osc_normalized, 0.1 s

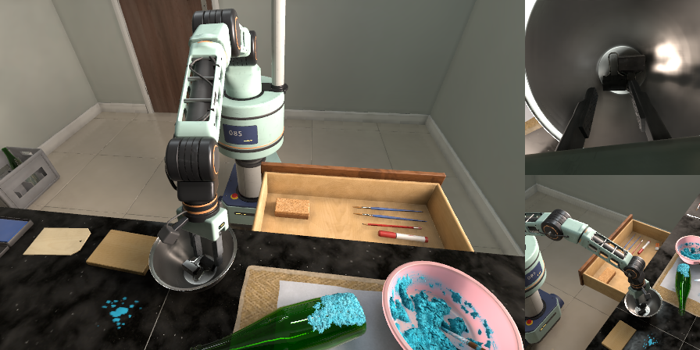R 819 77 183, 21 1 -98, -33 -94 -8, 42. Camera 1117 250 683, -75 -13 -65, -14 99 -3

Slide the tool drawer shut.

[-0.003, 0.006, 0.045, 0.000, 0.000, 0.000, -0.05]
